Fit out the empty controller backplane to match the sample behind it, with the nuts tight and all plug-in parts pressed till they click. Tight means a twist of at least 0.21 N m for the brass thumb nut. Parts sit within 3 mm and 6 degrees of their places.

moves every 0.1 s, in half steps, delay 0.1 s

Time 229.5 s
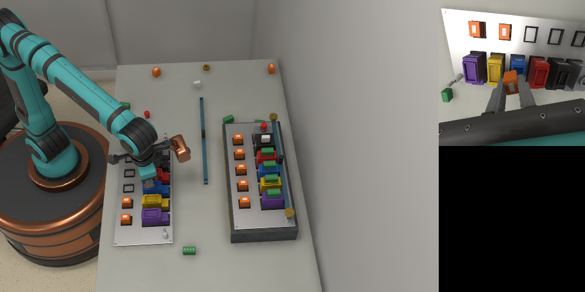C555 R447812437500600500467500594021

R406556541500540500500
R425576534500532500500
R446580523500524500500
R465562515500514500500
R482536509
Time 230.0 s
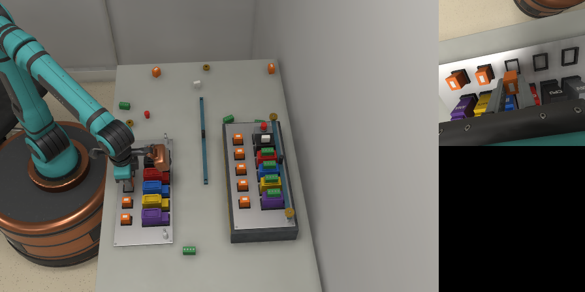C555 R431825444501600500492500600021

hold
hold
hold
R498500501
R498506501
R498510501
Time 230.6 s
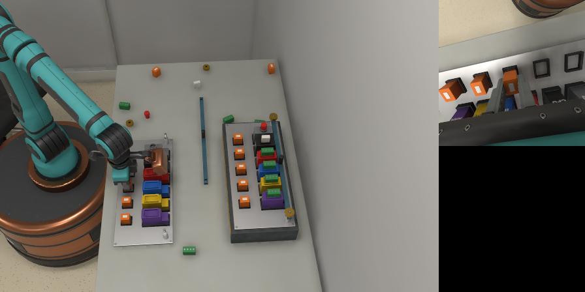C555 R429829445500600500493500600021

R498512501
R498514501
R498516501
R498522501
R498526501
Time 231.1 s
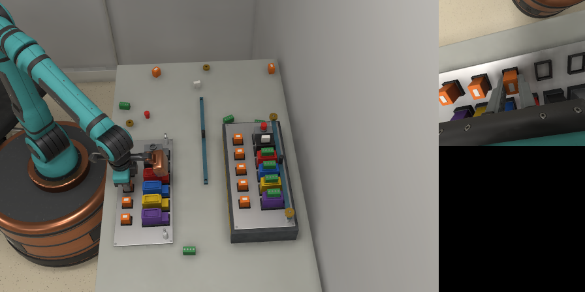C555 R429831445500600500493500600021

R498526501
R498518501
R498510501
R498502501
R498498501
R498496501
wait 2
R498496501500500500521
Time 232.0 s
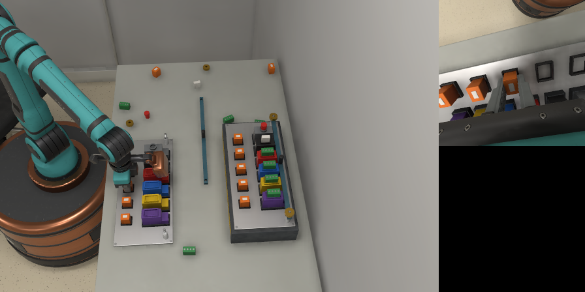C555 R429832445500600500493500600021

hold
hold
hold
R497492504
R498472505
R499448512497498499500
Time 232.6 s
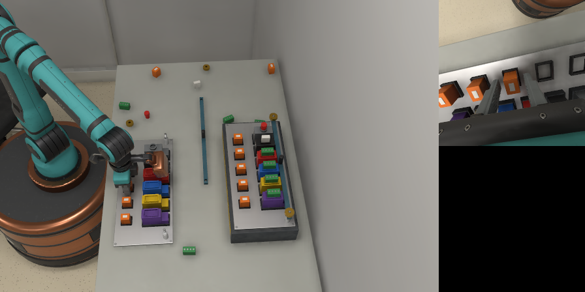C555 R429832445500600501493499600042

R501440542497492499500
R504444579500486500500
R508464613500480500500
R510482630502476499500
R510494639502474499500
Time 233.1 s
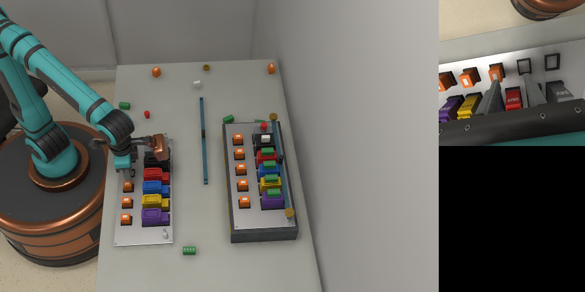C555 R430822455500600500487500599042

R512500642502474499500
R513500644502474499500
R511502645502474499500
R510500643502474499500
R510502643502476499500
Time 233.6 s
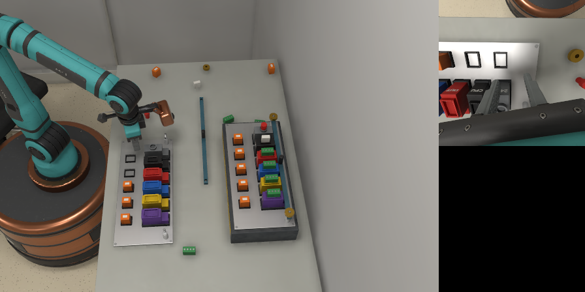C555 R433822484500600499468501595042

R510500643502476499500
R511502645503474501500
R511502645503474501500
R512502642503474501500
R512502642502474499500
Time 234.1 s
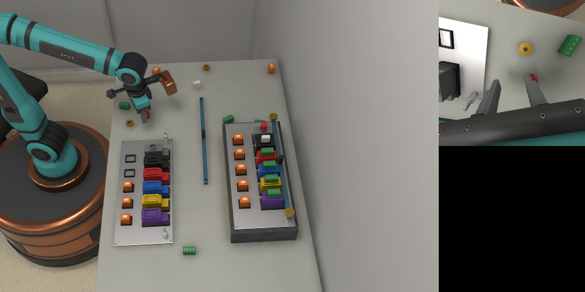C555 R436822514500600499451501587042

R512500642502474499500
R511502645502474499500
R513502644503474501500
R510502643503474501500
R512502642503474501500
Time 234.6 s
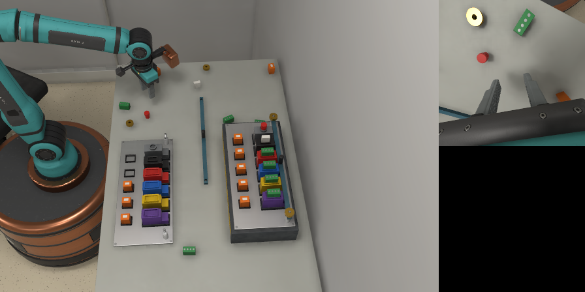C555 R439823544500600499436501577042

R510502639502476499500
R511502631502478499500
R509506614503480501500
R507508593503484501500
R506508560503488501500
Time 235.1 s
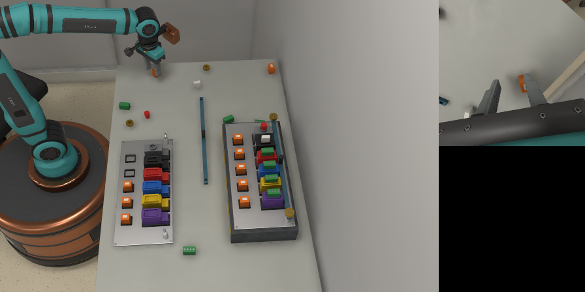C555 R441824571500600499424501565042

R502504530
R500500509502498499500
hold
hold
hold
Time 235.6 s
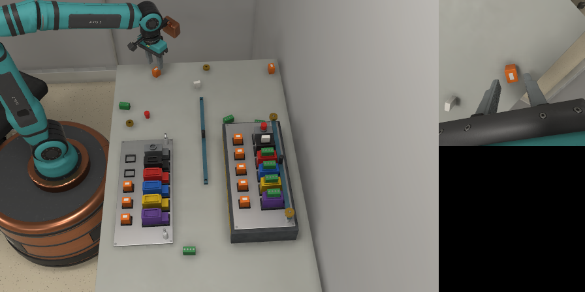C555 R442825579500600500420500561042

hold
hold
R499498498
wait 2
R498514496500502500500
R498530496
R498542496
R499542498500502500500
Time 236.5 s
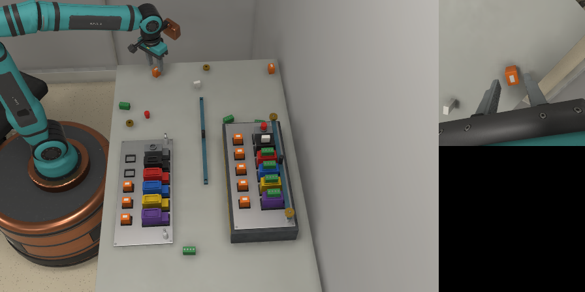C555 R442828579500600500421500561042

R497534499
R497524499
R497514499
hold
hold
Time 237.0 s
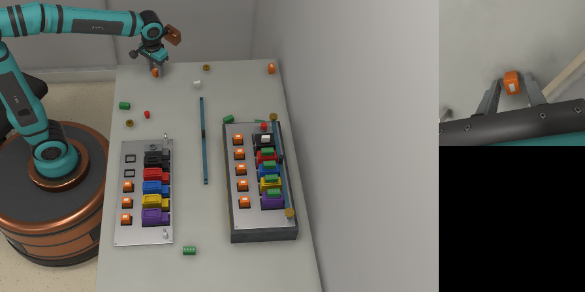C555 R442834579500600500422500562042

hold
R499498498500500500460
R499498498500500500460
R499498498500500500460
hold
R499494498
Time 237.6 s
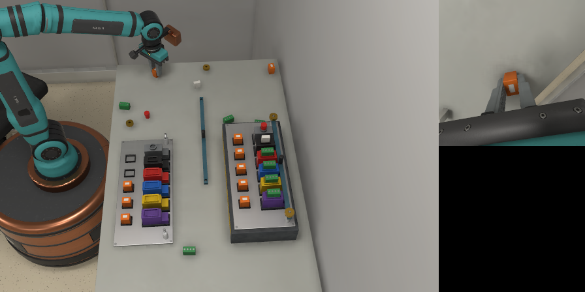C555 R442834578500600500422500562021

R498474492502502499500
R495454478502504499500
R492450444500512500500
R488460410500518500500
R486472384498524501500
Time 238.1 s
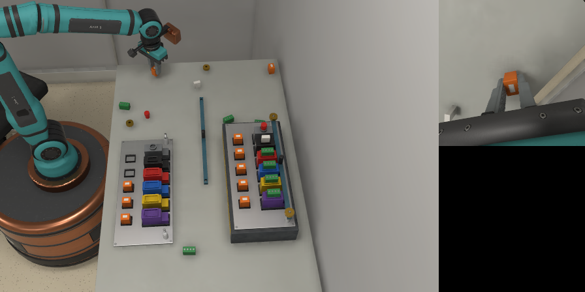C555 R441829575500600500423500564021

R484480371498526501500
R482482368497526499500
R483482365497526499500
R483482365497526499500
R482484363498528501500
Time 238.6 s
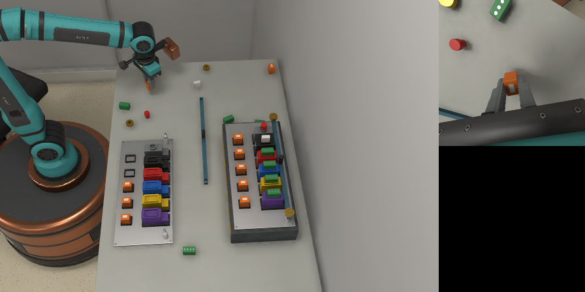C555 R438824550500600501436499577021

R482488363498528501500
R482492363497528499500
R482496363497528499500
R482500363497528499500
R482502363498528501500
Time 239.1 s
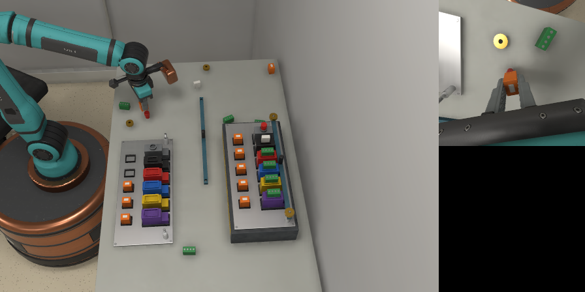C555 R435822521500600501452499588021

R482504363498526501500
R484506362498526501500
R484506362496526500500
R482506363496528500500
R482506363498528501500
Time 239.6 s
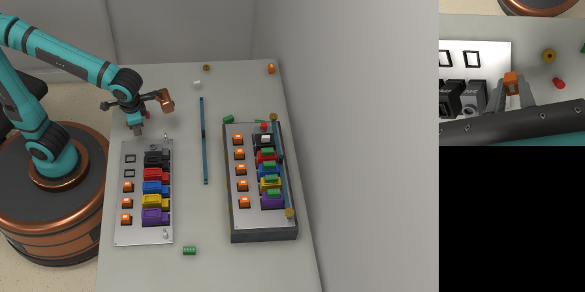C555 R432823493500600501471499596021

R481506366498528501500
R484508371498526501500
R487516390497522499500
R489526416498516501500
R492522448498510501500
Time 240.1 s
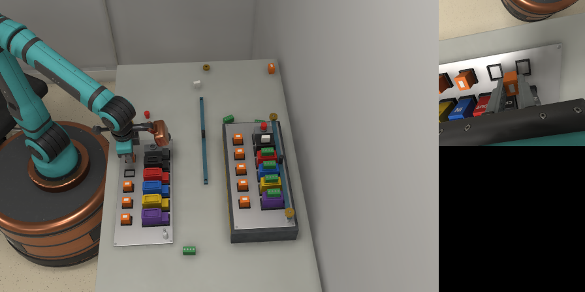C555 R429825466500600501490499599021

hold
R498502492
hold
hold
hold
hold
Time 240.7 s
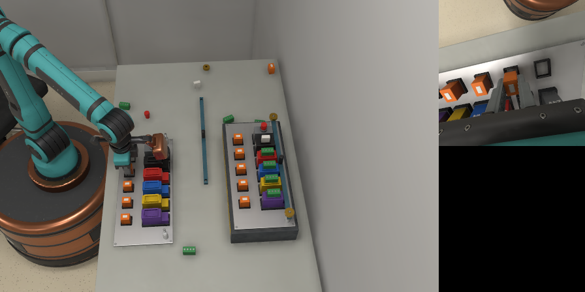C555 R428828459500600500494499600021

R497498504
hold
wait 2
R499500503
R497504504
R497510504
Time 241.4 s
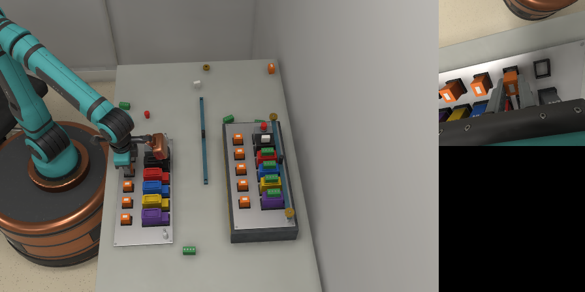C555 R428829460500600501494499600021

R496512502
R498516501
R498518501
R499522503
R499526503
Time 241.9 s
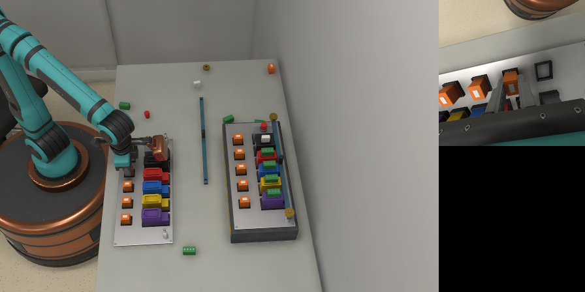C555 R428831460500600500494500600021

R499524503
hold
R499510503
R499502503
R499498503
R499496503
hold
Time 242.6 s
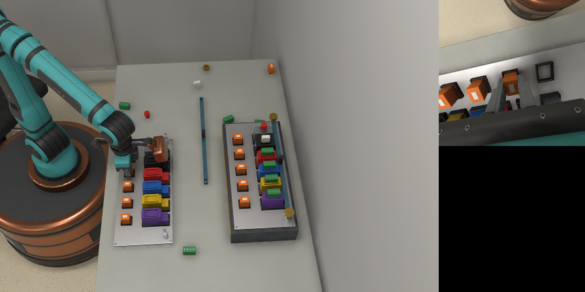C555 R428832460500600500494500600021

hold
R499496503499500498527
hold
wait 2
R498492501
R499472503
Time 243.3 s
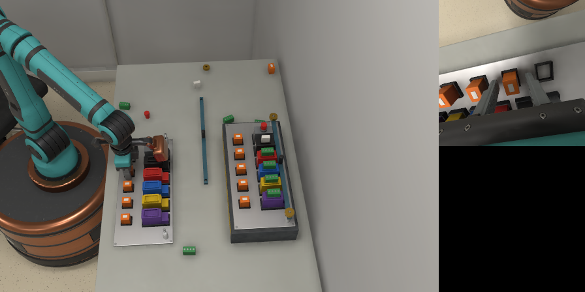C555 R428832460500600500494500600048

R504448507
R522428525500498496500
R543420545500498491500
R568428567502498486500
R584442581503498483500
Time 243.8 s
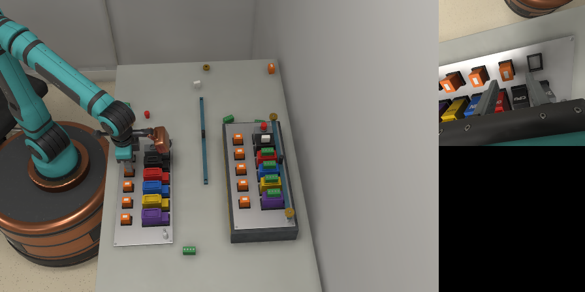C555 R432822463502600500493501600048

R595462589503498480500
R600476595503496479500
R602490599503496479500
R603498600503496479500
R603502600503498479500
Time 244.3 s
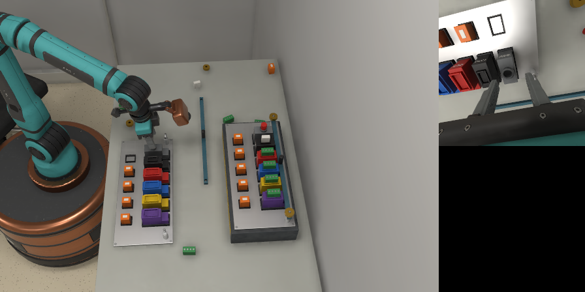C555 R451814481515599501491501600048

R603504600504498478500
R603506600503496476500
R603508600503496476500
R603508600504496478500
R601508601504498478500
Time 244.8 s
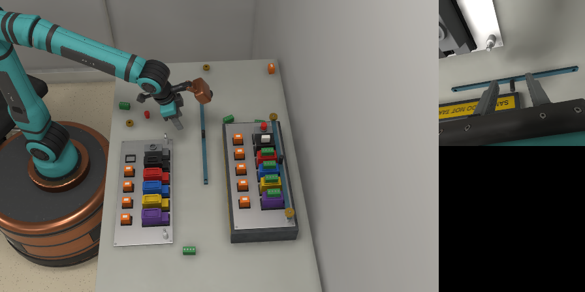C555 R473815502530595503489501599048

R603508600504496478500
R603508600503496479500
R603508600503496479500
R603508600504498478500
R603508600504498478500
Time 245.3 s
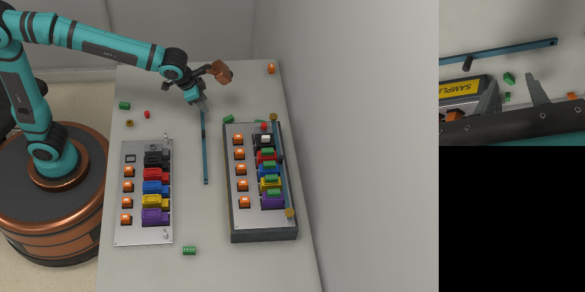C555 R494817522543590505487500599048

R603506600504496478500
R603506600504496478500
R602506599504496478500
R602506599504496478500
R601506601504496478500
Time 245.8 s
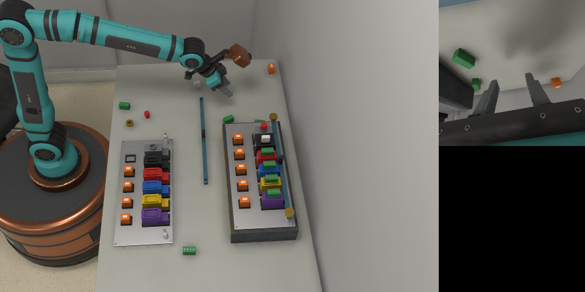C555 R516819543556583508485500599048

R603506600504498478500
R603506600504498478500
R602506599504496478500
R600506599504496478500
R597506594504496478500
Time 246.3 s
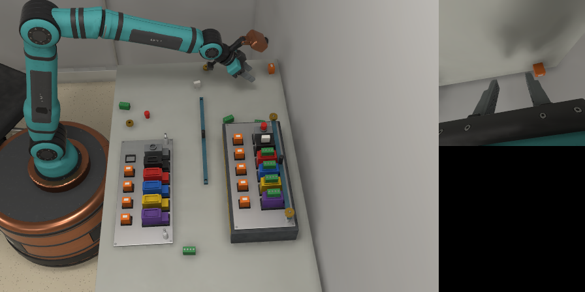C555 R537820564567573512483500599048

R592506592503496479500
R580508578503498480500
R564510564503498485500
R541506540
hold
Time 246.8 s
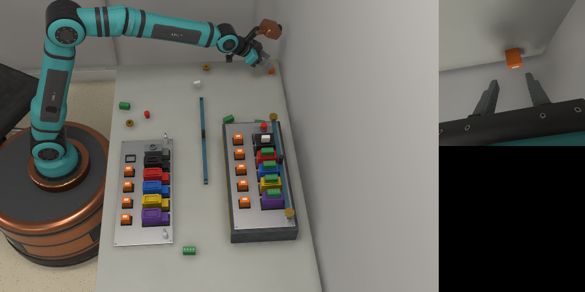C555 R556822582576563514481500598048

R505498506
hold
hold
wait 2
R498498496
hold
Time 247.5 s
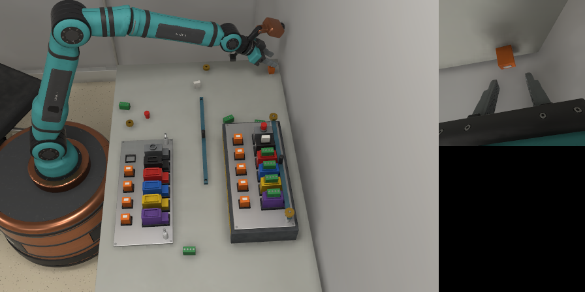C555 R558823585577562515481500598048

hold
hold
hold
R496512497
R496526497499502498500
R496540497
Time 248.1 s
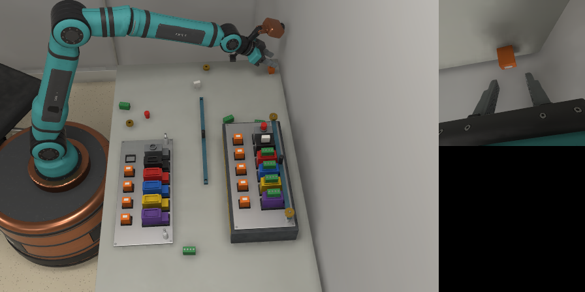C555 R558823584577562515481500598048

R497540499
R497534499
R497524499
R500512500
hold
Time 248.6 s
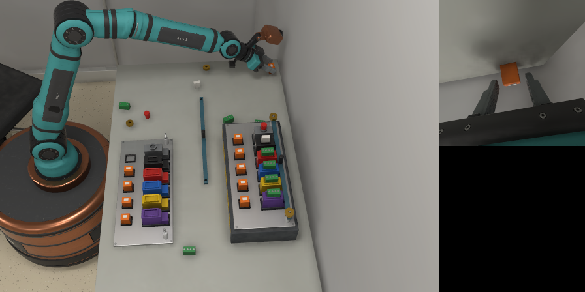C555 R558831584578561514482500598048

hold
hold
R497498499500500500460
R497498499500500500460
R497498499500500500460
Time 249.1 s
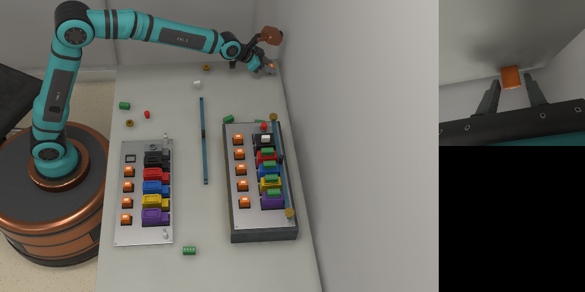C555 R558832584578561514482500598031

R497496499500500500490
R497494499500500500490
R492474493500504500490
R480454483503508501500
R454448458502518499500
R427456432500528500500
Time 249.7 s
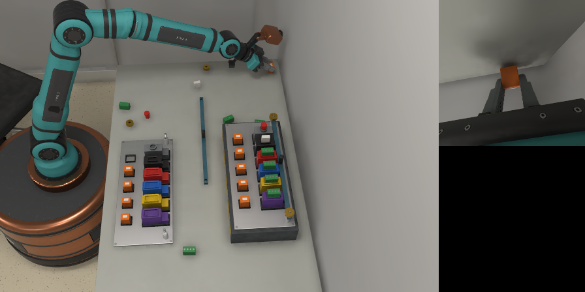C555 R557829583578561513483500599027

R406470413499536498500
R396476405500540500500
R392480402498542501500
R391480401498542501500
R389482401498544501500
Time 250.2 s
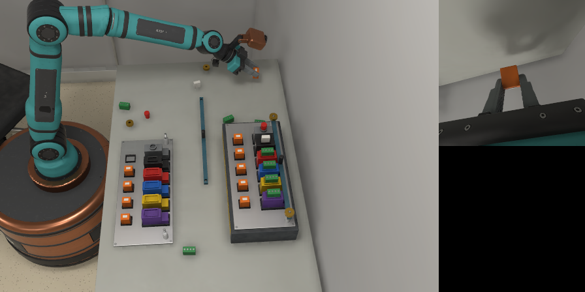C555 R539823567579561495507499600027

R389482401498544501500
R388482402498544501500
R388482402498542501500
R387482401498542501500
R387484401500544500500
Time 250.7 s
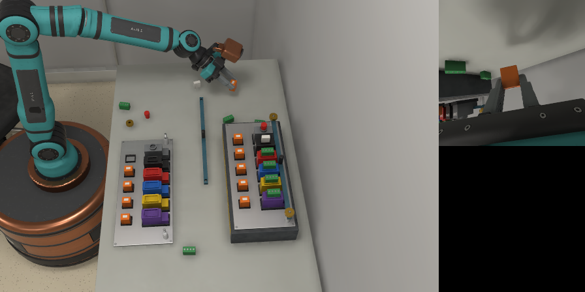C555 R516819546574561472536500593027

R385484402500544500500
R385484402498544501500
R386482403499544503500
R384482404499544503500
R384482404499544503500
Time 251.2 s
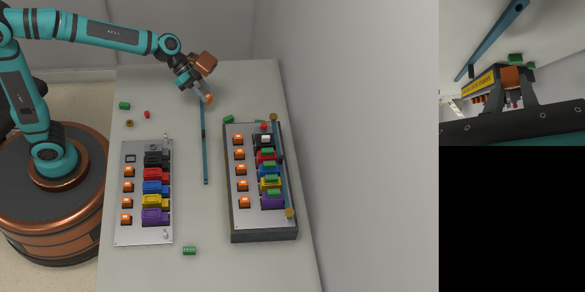C555 R493816526562561451562499578027

R382482405498542501500
R382484405499542503500
R382484405501544502500
R383484407501544502500
R383486407498544501500
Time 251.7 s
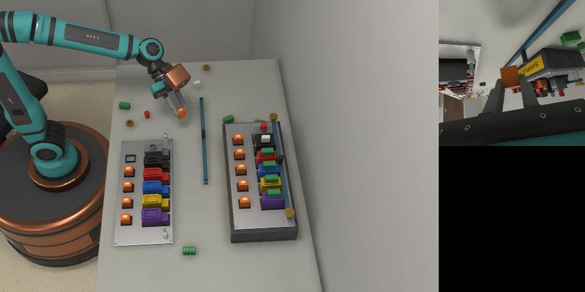C555 R469813506545561435583499556027

R381488408498544501500
R380494406499544503500
R381500408501544502500
R383510411501542502500
R396536423499538503500
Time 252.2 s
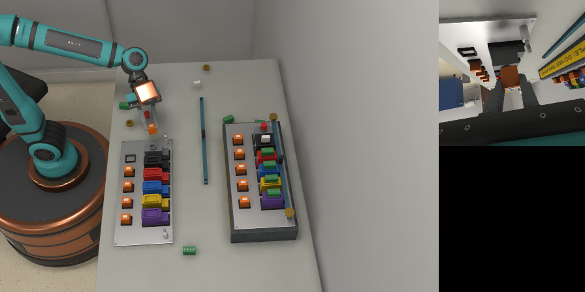C555 R445811486523562425596499528027

R414562436499530503500
R439578455499522503500
R460574469500514500500
R477552485500508500500
hold
